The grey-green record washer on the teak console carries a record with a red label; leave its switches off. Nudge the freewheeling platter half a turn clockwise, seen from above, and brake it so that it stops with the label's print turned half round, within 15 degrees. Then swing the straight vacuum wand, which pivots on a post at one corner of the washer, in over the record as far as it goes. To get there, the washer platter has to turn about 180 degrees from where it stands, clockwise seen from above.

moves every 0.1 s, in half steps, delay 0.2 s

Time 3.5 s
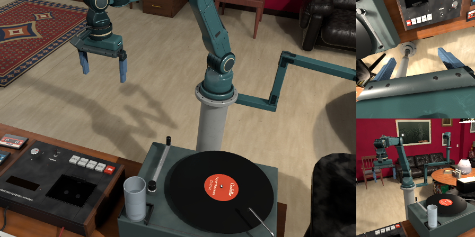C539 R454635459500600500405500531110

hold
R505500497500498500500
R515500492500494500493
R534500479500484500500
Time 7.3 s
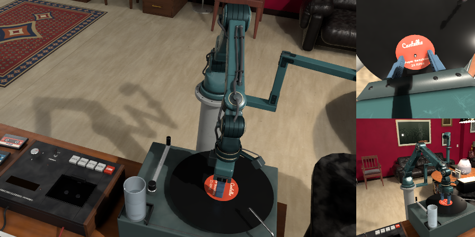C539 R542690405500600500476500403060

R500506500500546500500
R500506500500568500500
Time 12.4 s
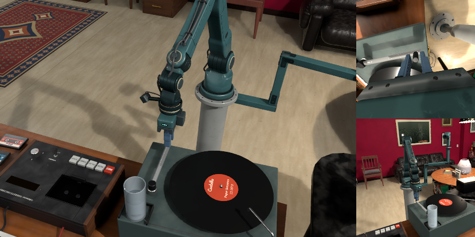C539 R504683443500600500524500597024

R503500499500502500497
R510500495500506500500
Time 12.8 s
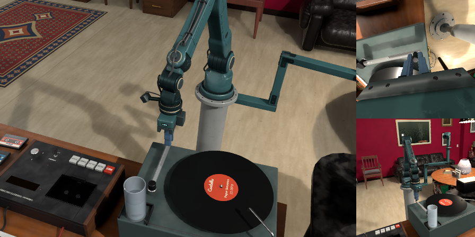C539 R504683443500600500525500597014

R548500479500536500500
R554500473500542500500
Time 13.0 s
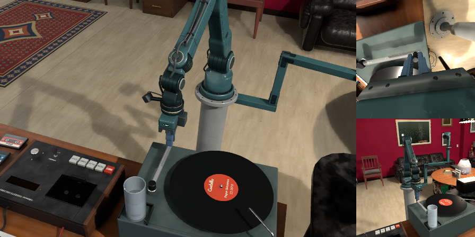C539 R506683443500600500530500595014

R554500468500542500500
R553500464500542500500
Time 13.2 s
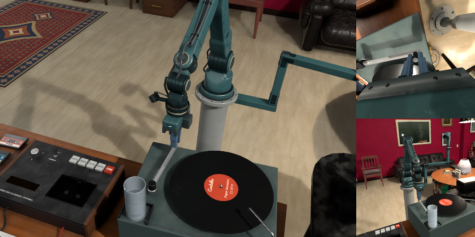C539 R511683441500600500543500590014

R550500461498542499500
R547500458498542499500
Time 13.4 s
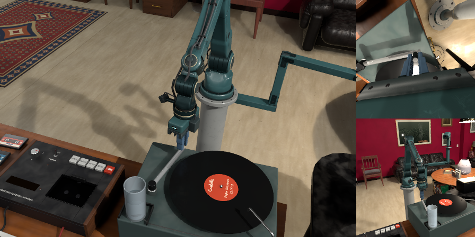C539 R517683438500600501555500584014

R543500455498540499500
R540500452500540500500
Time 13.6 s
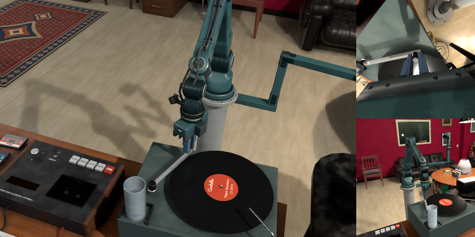C539 R522683434500600500567500575014

R536500451500542500500
R532500449500542500500
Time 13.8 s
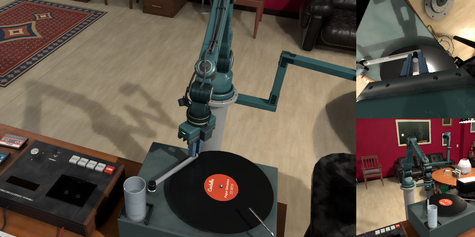C539 R526683429500600500576500565014

R528500450498540499500
R522500455498532499500
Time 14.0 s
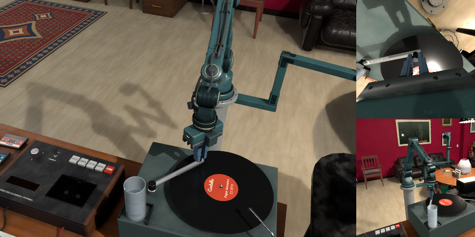C539 R529683425500600501585500553014

R516500467498522499500
R510500482500512500500
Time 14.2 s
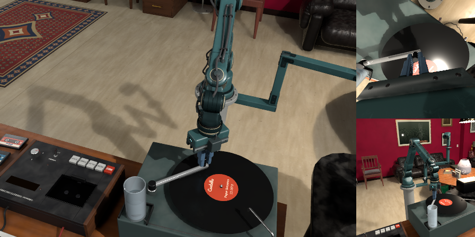C539 R532683420500600500591500541014

hold
hold
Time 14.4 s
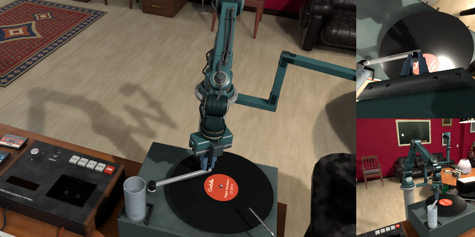C539 R533683417500600500594500535014

hold
R504500495498498499516
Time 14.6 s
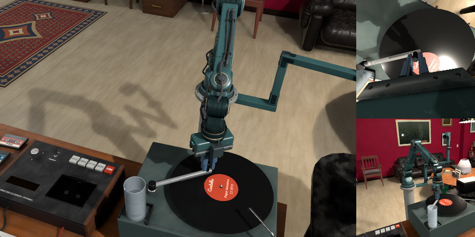C539 R533683417500600501594500533014

hold
hold
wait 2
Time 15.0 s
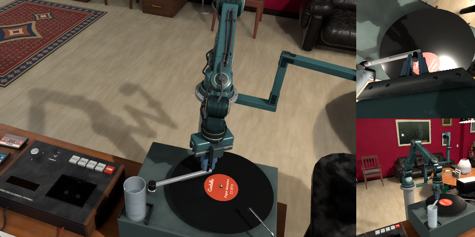C539 R533683417500600501594500534022

R500500500
R500486500498500499530
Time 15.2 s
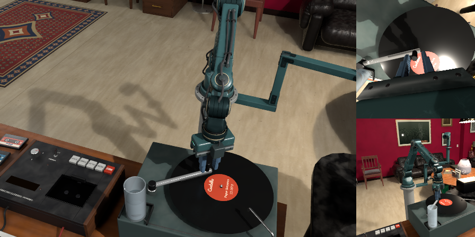C539 R533683416500600500594500534030

R500464500
R498434499500500500539
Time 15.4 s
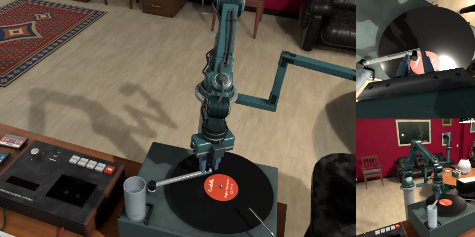C539 R534683416500600500594500534051

R498410499
R499398502500500500529
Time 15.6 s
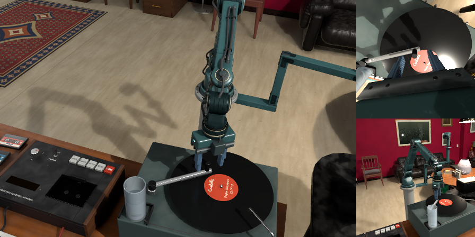C539 R533677416500600500594500534081

R499398502
R500416500
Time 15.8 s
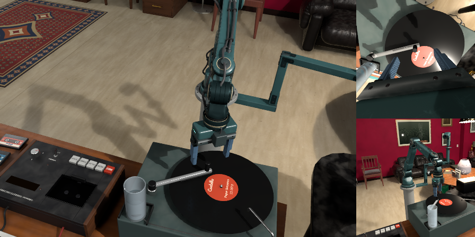C539 R533667416500600500594500534110

R500438500
R500464500
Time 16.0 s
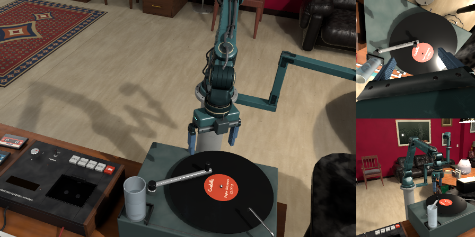C539 R533658416500600499594500534110

R500484500
hold
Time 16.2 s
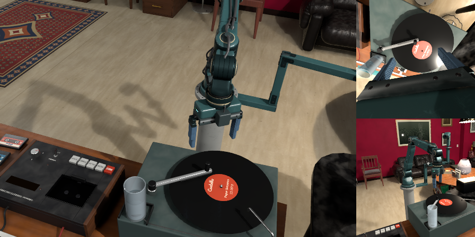C539 R533654416500600500594500534110

hold
hold
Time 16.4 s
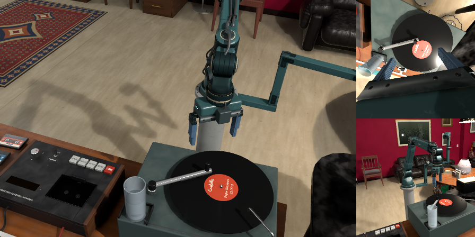C539 R533653416500600500594500534110

hold
hold
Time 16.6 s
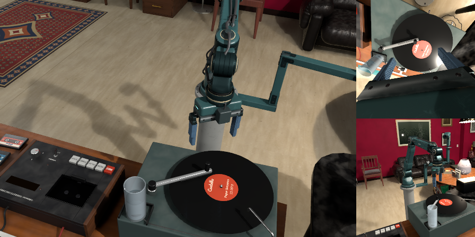C539 R533653416500600500594500534110

hold
hold
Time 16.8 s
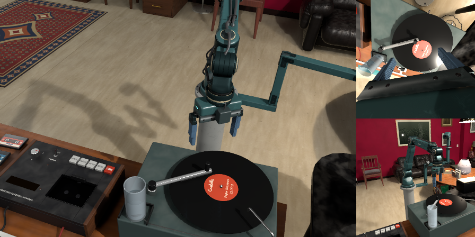C539 R533653416500600500594500534110

hold
hold
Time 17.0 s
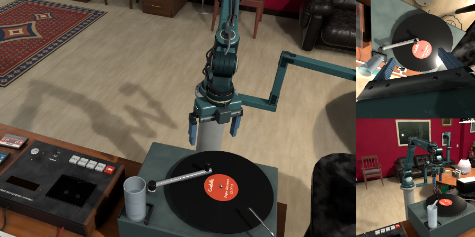C539 R533653416500600500594500534110

hold
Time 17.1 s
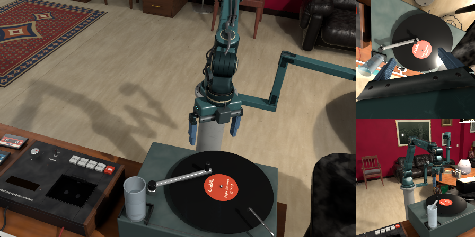C539 R533653416500600500594500534110

hold
hold
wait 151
done
